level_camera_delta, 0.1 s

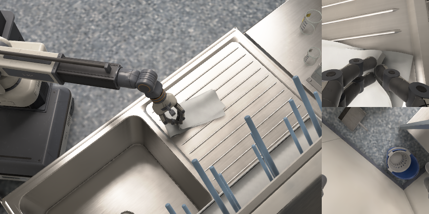R -846 1395 255, 0 100 0, 100 0 -9, 126, tips 0 -75 146, 12 74 147, -12 74 147. L 58 1473 611, 45 86 -25, -80 26 -54, 0, tips 0 8 147, 12 -6 147, -12 -5 148. Camera 2418, 0 91 41, 100 0 0

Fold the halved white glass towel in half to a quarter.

R500500500500500500500 L497507495503511496500t500490495i500506497m500509496
